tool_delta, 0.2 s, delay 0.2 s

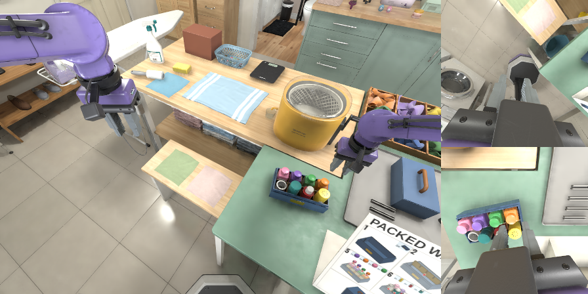R 395 564 351, 1 100 3, 93 1 -36, 28. L -220 347 326, 0 100 0, 100 0 0, 31. Base. Head 0 52. Camera 741, 0 79 62, 100 0 0

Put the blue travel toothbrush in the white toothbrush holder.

R542573478499505505500 L500500500 B500500500 E500500
